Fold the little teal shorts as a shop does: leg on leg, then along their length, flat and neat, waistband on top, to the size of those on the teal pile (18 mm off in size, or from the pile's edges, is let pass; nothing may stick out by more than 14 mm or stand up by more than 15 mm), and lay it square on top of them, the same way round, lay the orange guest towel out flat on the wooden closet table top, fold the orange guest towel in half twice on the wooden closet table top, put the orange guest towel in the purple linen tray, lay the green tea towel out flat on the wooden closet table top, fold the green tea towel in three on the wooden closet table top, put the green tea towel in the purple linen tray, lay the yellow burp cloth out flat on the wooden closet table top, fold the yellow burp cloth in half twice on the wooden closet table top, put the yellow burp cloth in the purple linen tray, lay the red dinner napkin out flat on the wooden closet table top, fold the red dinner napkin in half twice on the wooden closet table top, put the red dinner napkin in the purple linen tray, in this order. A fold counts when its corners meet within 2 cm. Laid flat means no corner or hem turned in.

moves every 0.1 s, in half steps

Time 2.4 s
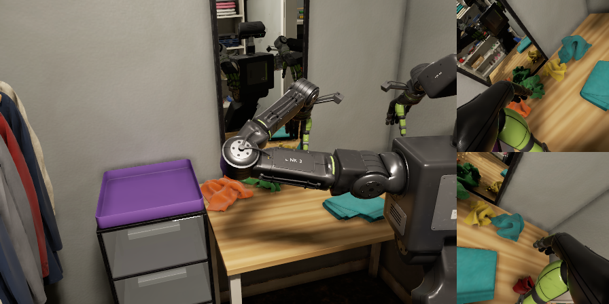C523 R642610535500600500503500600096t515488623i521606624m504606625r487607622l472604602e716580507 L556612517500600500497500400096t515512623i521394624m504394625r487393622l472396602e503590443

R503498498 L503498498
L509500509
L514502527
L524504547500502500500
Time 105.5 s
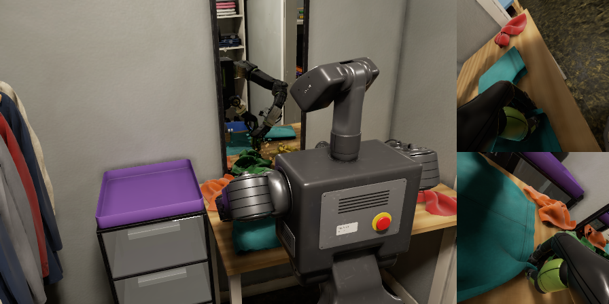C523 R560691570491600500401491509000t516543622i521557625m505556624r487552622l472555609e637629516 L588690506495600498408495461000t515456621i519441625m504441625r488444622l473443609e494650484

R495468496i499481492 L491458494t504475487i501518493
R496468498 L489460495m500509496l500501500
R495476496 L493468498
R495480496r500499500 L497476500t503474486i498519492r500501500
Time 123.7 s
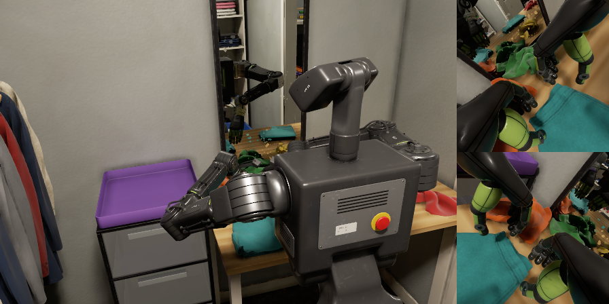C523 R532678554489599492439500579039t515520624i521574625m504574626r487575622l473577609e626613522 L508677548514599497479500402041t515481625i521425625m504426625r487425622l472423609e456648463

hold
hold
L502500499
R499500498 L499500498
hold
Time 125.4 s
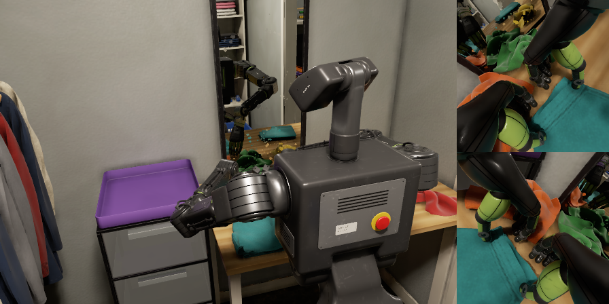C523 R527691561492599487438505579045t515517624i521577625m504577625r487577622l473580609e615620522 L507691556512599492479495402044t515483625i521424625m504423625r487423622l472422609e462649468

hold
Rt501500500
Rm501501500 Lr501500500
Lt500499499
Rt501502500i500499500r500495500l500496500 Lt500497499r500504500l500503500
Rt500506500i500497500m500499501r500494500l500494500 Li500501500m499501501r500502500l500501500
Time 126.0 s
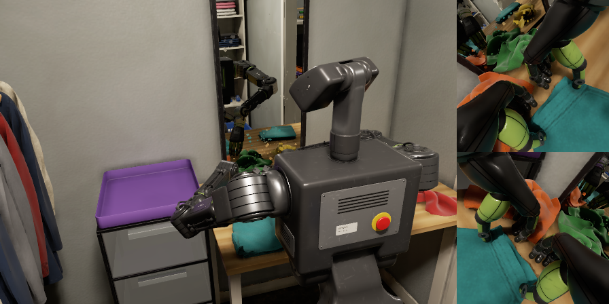C523 R528692561492599488439505579045t515516624i521577625m504576624r487577622l473579609e615620522 L507691556512599493479496402043t515482624i521424625m504424625r488424622l472422609e463650468

Rt501511498i500495499m500498500 Lt500495500i500504500m500504501r500504500l500504500
Rt501516497i500493499m500496500 Li499502500m500501500r500504500l500504500
Rt501516497i500492499m500495500r500498500l500498500 Lt501490498i499505499m500503499r500504500l500505500
Rt501513498m500495500r500498500l500497500 L501506494t501484497i499508499m500505499r500504500l500504500
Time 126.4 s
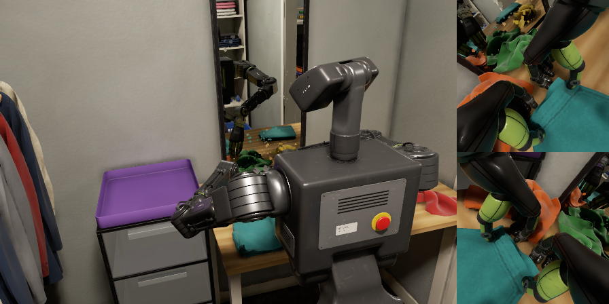C523 R527692561492599488439505579027t516529622i521569624m504574624r487571622l473573609e615620522 L507692556512599493479496402036t515477624i521427625m504426625r488429622l472427609e463650468

Rt500509498i500494499m500494500r500496500l500496500 Lt501485497i500509499
Rt500507498i500495499m500494499r500496500l500495500 Lt501489498i500507499m500505500r500503500l500503500
Rt500506499i500495499m500495500r500495500l500495500 Lt501492498i500506499m500505500r500504500l500504500
Rt500505499i500496500m500496500 Lt501494499i500506499m500505500r500505500l500505500
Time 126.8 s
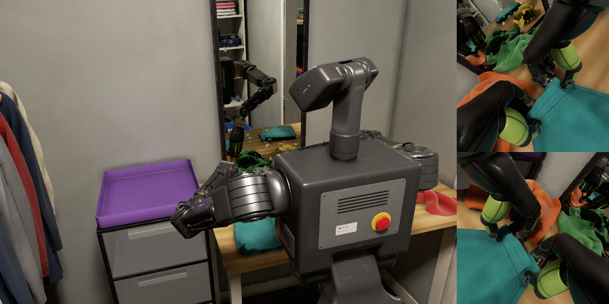C523 R527692561492599488438505579013t516538621i521564624m504567624r487567622l473568610e615620522 L507692556512599493479496402015t516463621i521436624m504432624r488433622l472431609e463650467

Rt500505499i500496500m500497500r500496500l500497500 Lt501494499m500504500
R504502495t500505499i499496500m500496500r500497500l500497500 Lt500494499i500505499m500504500r500504500l500504500
Rt500505499i499496499m500496500r500497500 Li500505499r500504500l500503500
Ri500496499m500496500r500497500l500497500 Lt500494498i500505499m500504500l500503500
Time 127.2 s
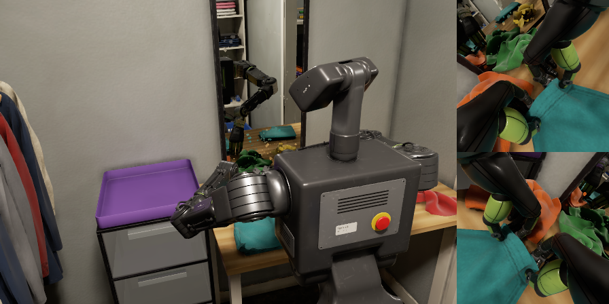C523 R527692561492599488438505579006t516541620i520560624m504564624r487563622l473564610e615620522 L507692556512599493479495402007t516460621i521440624m504436624r488438622l472436609e463650467

R505502496t500504499i500496499m500496500r500497500 Li500505499r500503500l500503500
Rt500504499i500496499l500498500 Lt501494498m500504499
Rt500505499i500496499m500497499r500498500l500498500 Li500505499r500502500l500502500
Ri500495499m500497499r500498500l500498500
Lt500494499m500503500l500501500
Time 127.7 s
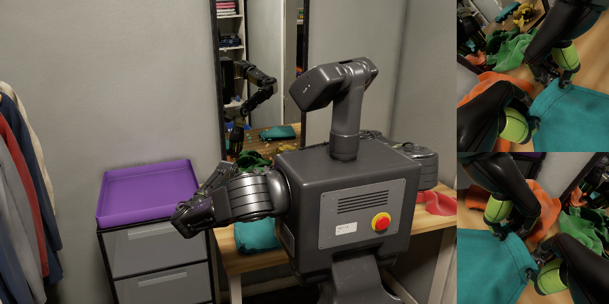C523 R528692561492599488438505579002t517542621i521559624m504561624r487558622l473560610e615620522 L507692556513599493479495402004t516459621i521441624m504438624r488442622l472440609e463650467

Rt500505498m500497500l500499500 Lt500493498i499505498r500501500l500501500
Rt500506498i500494499m500497500r500499500l500499500 Lm500504500l500501500
Lt500493497i500507498m500504499r500502500l500502500
Rm500497499r500498500l500498500
Rt500507498i499493498m500496499
Rl500498500 Lt501493498m500504499r500501500
R503504498r500499500
R503502498t500508497m500496499r500499500 L500500497
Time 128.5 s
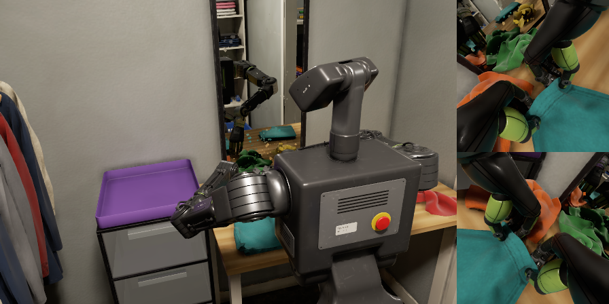C523 R527692561492599488438505579002t517542622i521559625m504559625r487556622l472557610e615620522 L507692556513599493479495402002t516458622i522442624m504440625r488444622l473442609e463650467

R504494495i500492497l500499500 L501494494t500492497i499507498r500501500l500501500
R504484495e502486503 L502484493
R505470494r500499500 L501468492
R504458492t500504499i500495499m500498500 L502454489t500497499i499505499r500501500l500501500
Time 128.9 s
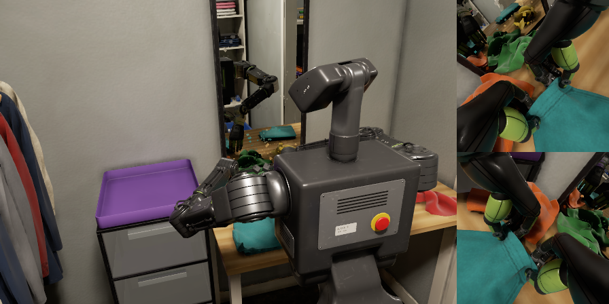C523 R528688560493599487439505579001t517542622i521558625m504558624r487555622l472557610e617618522 L508687555513599492479495402001t516458622i521442625m504442624r488445622l473443609e462649468

R503450490t499500500i500497499m500499500 L503448490t500501500i500503499m500500501
R503452490 L503454490
R503460490t499501500r500499500l500499500 L502462493t500499500i500503499
R502472493 L502470496m500501499
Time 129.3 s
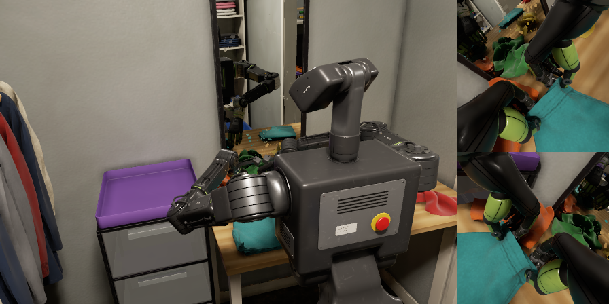C523 R528679558492599488439505579002t516540623i521557624m504558625r487554622l472556610e619613523 L508679553512599492479495402003t516460622i521443625m504441625r488445622l473444609e460646468

R502484496 L500482497
Lr500501500
L502498499
hold
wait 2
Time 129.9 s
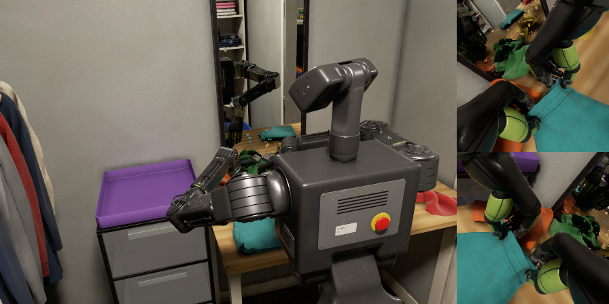C523 R528678558492599487439505579002t516540623i521557624m504558625r487553622l472556609e619612523 L508678553512599492479495402003t516460622i521443625m504442624r488446622l473444609e460645469

R500484490501500502500 L501484492502500499500
R501466482504500502500 L503468483504500499500
R504446472506500505500e520470500 L503450473507500500500
R507436465508500507500e524464499 L505438466509500499500
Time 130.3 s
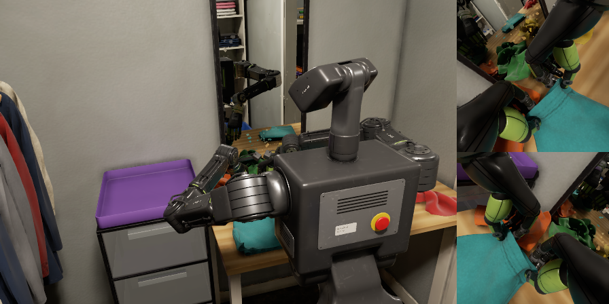C523 R528672555490599490439502579002t516540623i521557624m504558625r487553622l472556609e622609523 L508672550513599495479498402002t516460622i521443625m504442624r488446622l473444609e457645467

R507432462508500507500 L508432464510500497500e476482488
R507432462506500505500 L510432466510500497500t500496499i500503499
R510432466506500505500 L508430467508500497500t500498499
R511436467506500505500t500503499i499497500 L508430467508500497500l500501500
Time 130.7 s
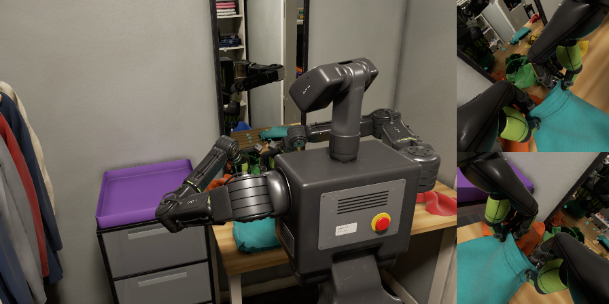C523 R530658548486599495439495579002t515540623i521557624m504558625r487553622l473556609e628602522 L510657544515599503479506402002t516459622i521443625m504442624r488446622l473444609e452641464

R512434469509498506500i499498500 L510430466509500499500t500497499
R512434466509498506500 L513432463509500499500t500498500
R514430465506498505500i500498499m500498499l500499500 L513432461509498499500
R516428464506496505500e525464489 L515430459509496499500
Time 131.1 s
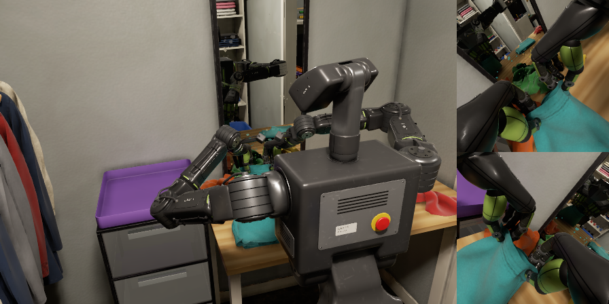C523 R532643541482598502438487578002t515540623i521557625m504558625r487553622l472555610e634596520 L512643536516598510480513403002t515460623i521443624m504442624r488446622l473444609e450637464

R516424461505494506500t501504499i500497499e528462487 L518426460509496499500t501496499m500501500
R519424461506494505500t501503499i500498499m500499500e528464484 L518424460508496497500t501495498i500504499
R523428463506494505500e527468483 L519428459506496498500t501496499i500503499
R524432468506494505500 L522430462507494500500t500498499
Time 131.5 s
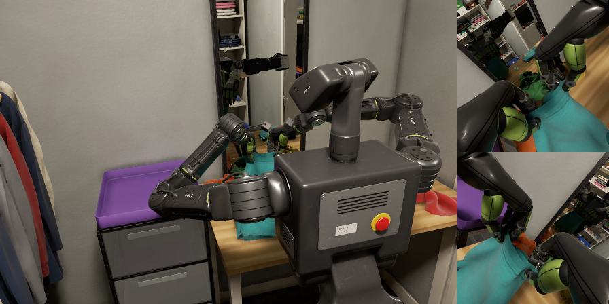C523 R536628534477597505436481574001t515540623i521557624m504557625r487553622l473555609e640588517 L515628528517597516484519403002t515459623i521443625m504443624r488446622l473444609e449631467

R524438472506496505500t500504499i500497500 L524436468509494499500t500496499m500501500r500501500
R526446478506496505500t500503500 L527446476509496499500t501494498i499504499m500502500
R529454486504494505500t500503499 L531454485507496500500t501495499m500501500
R532460494504492505500t500504499i500497499m500498500r500498500l500499500 L536460491504494499500t500497499i500503499l500501500
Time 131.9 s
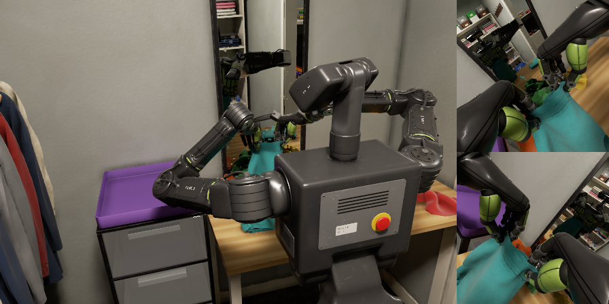C523 R541616529473596509434475571001t515540623i521556625m504557625r487553622l473555609e647585513 L521616523517596523488526404001t515459623i521443625m504443625r488447622l473444609e452624474

R540464500502492503500 L543464498504492499500e524452537
R548466505502492503500i500497499 L551468502503492500500m500501500r500501500e527440537
R556468509502492503500t501505499 L559470506503492500500l500501500e533434538
R563472516501492502500i500496499 L565472507503492500500e536426536
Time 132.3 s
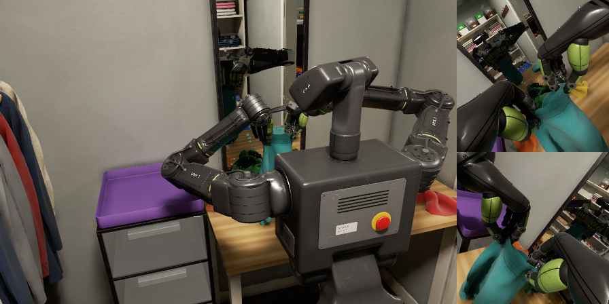C523 R551609531470595509431472567001t515540623i521556625m504556625r487552622l473554609e658585507 L531609524516595526494528404001t515460623i521444625m504443625r488448622l473446609e459613482

R568478522501492502500l500499500 L570474511503492500500
R573482528501492502500m501498499r500499500 L575478517504492499500t501495498i499504499e555434534
R576482533501492502500t500505498 L580482525503492498500t501497499i499503499e560434531
R576484533503492500500m500497499 L578484529504492499500t501496499e568450529
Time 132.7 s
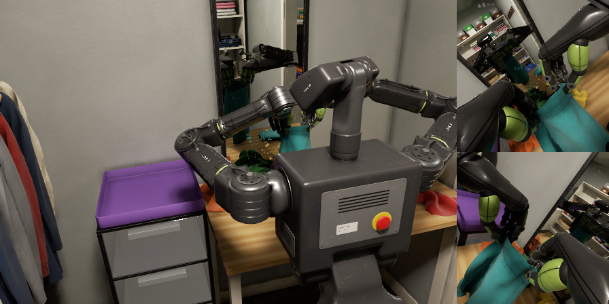C523 R567605537468595508427470562001t515540624i521556625m504556625r487551622l473553609e670590499 L548605529514595529500530405001t515459623i521444625m504444625r488448622l473446609e470598489

R564490530503492500500 L568490525503494500500t501497499e562462524
R546496526 L549496519502496499500t501495498i500504499e541466512
R521494515501498502500 L521496509t501493498i500505499m500502499e520476503
Lt501495498i500504499m500501499
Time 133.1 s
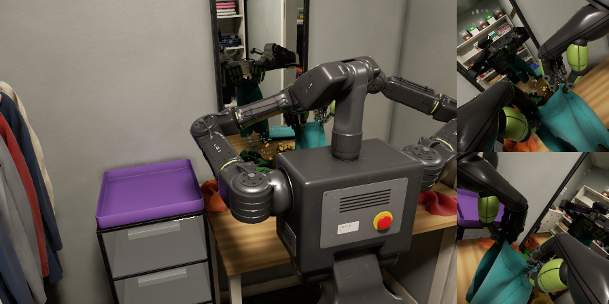C523 R578604543467594508425469559000t515540624i521556625m504555625r487551622l473553609e675593494 L559604533513594531503531405000t515459623i521444625m504444625r488448622l473446609e480591493

L495496496t501497499i500503499
Lt501496499
R500496497
hold
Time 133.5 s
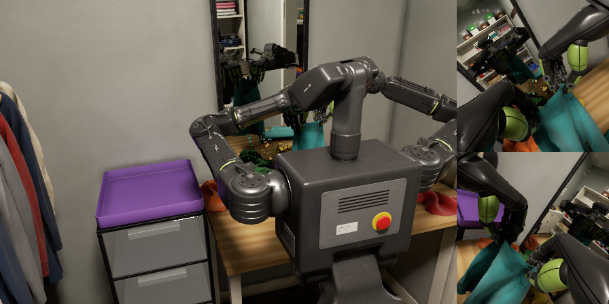C523 R577604543467594508425469559000t515540624i521556625m504555625r487551622l473553609e675594494 L559604533513594531503531405000t515459623i521444625m504444624r488448622l473446609e480591493

hold
R498498497 B499497500
L498498497 B497489500
B495478500
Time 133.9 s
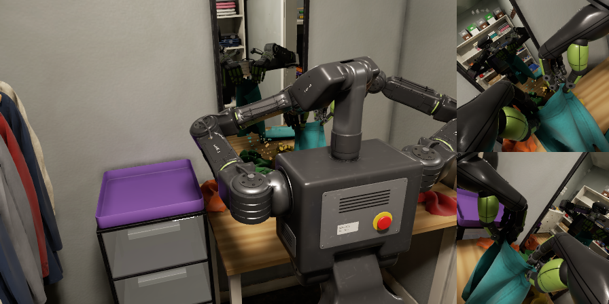C523 R578604543467594508425469559000t515540624i521556625m504555625r487551622l473553609e677594494 L559604533514594531503531405000t515459623i521444625m504444624r488448622l473446609e482591493

B493467500
B490459500
B488452500
L502498496501498502500 B488447500
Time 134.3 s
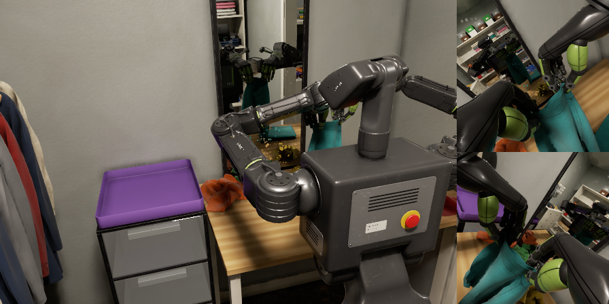C523 R596604543467594508425469559000t515540624i521556625m504555625r487551622l473553609e694594493 L578604533513594531503531405000t515459623i521444625m504444624r488448622l473446609e499591493

B487444500
B487444500
B487445500
B488448500
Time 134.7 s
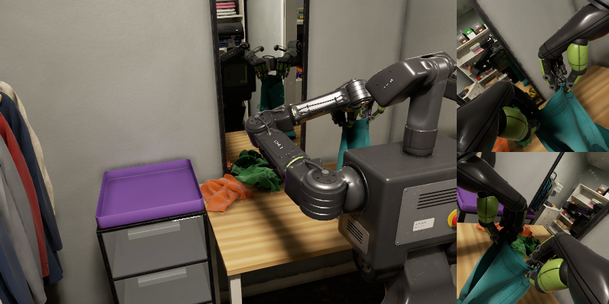C523 R621604543467594508425469559000t515540624i521556625m504555625r487551622l473553609e719594494 L603604533512594531504531405000t515459623i521444625m504444624r488448622l473446609e524590493

B489454500
B491461500
B493469499
B495479500
